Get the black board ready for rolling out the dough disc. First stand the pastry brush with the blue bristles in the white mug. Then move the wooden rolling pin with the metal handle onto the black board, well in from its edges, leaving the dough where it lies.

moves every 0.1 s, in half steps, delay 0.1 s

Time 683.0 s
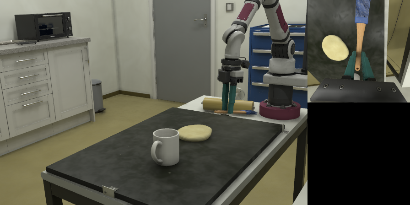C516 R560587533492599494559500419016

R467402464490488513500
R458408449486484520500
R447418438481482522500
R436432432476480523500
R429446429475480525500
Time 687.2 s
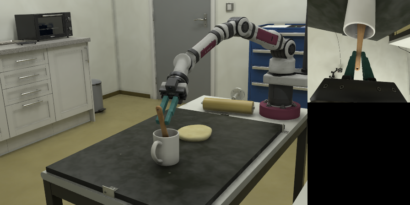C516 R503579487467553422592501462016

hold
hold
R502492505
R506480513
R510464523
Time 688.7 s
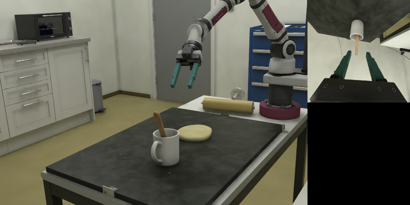C516 R521561525471561426592498461047

R557500608516498487500
R557500608516498487500
R557504608517498485500
R555506607517498485500
R555506607517498485500
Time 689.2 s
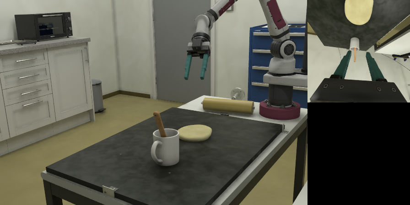C516 R537561556478573435592493461047

R555506607518498488500
R555510607518498488500
R554512609516498487500
R552514608517498485500
R554514609517498485500
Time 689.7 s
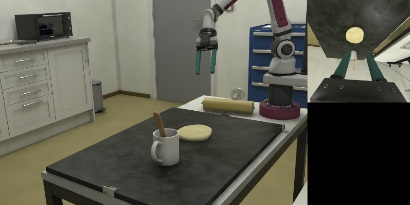C516 R549563580485581443592489461047

R555514612518498486500
R555514612518500486500
R556518610518500488500
R556520610516498487500
R560520611517498485500
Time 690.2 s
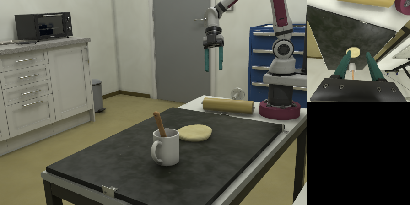C516 R562566608494588454590485460047

R559520613518498486500
R557520612518498486500
R556520610518498486500
R555522607518498486500
R553522607516498487500
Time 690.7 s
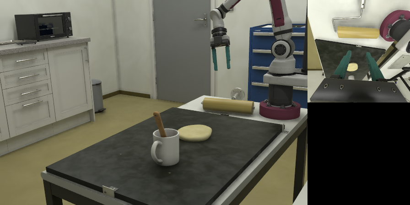C516 R578571638504594466589481458047

R555524607515500489500
R555530605514500491500
R556540599513498490500
R553552585510498491500
R546568563
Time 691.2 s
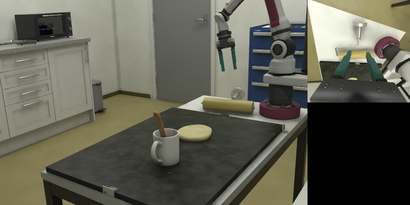C516 R590578662511596474587478457047

R535574537
R524570516505500498500
R514556503
R508538497
R503522497
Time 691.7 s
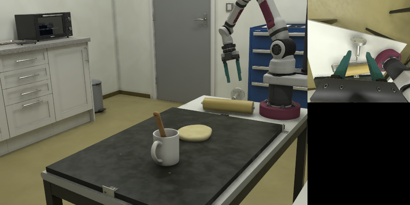C516 R598595670514596477587477456047

R501512498
R501506498
hold
hold
hold
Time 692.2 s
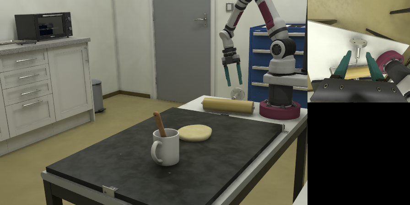C516 R598598670514597478587477456047

R501512498
R501526496
R504544491
R505556487499500502500
R506556485
R505546487
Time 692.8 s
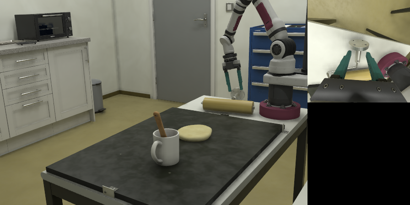C516 R599606668514596477587477456047

R504536491
R504526495500500500500
R503514497
hold
hold
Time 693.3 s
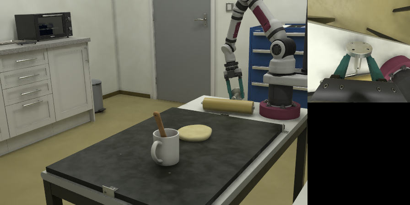C516 R600615666513596477587477456047

R500500500500500500460
R500500500500500500460
R500500500500500500460
hold
hold
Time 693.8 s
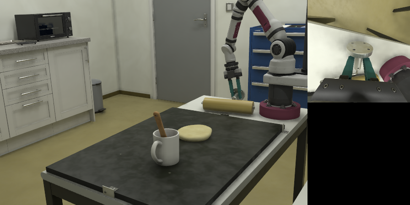C516 R600615666513596477587478456023

hold
R500498500
R498488499
R498474499
R499452497
R500436496
R500432496
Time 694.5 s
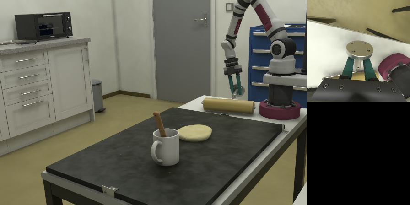C516 R600606665513597479587478456023

R498436495
R497448497
R499462497
R498476499
R498486499
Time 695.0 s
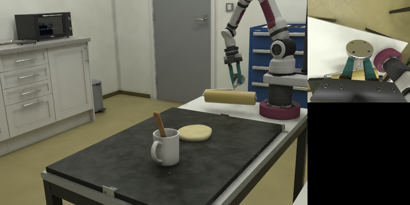C516 R600595665514597479587478456023

hold
hold
R491496490495500502500
R480494479
R465492463492500503500
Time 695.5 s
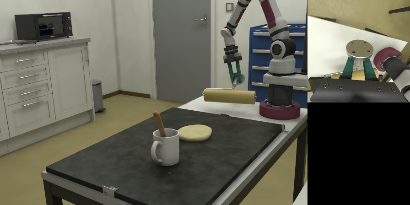C516 R599595664514597479587478456023

R454490452
R440488438494498504500
R430486427
R425484417493496502500
R422482414492496503500
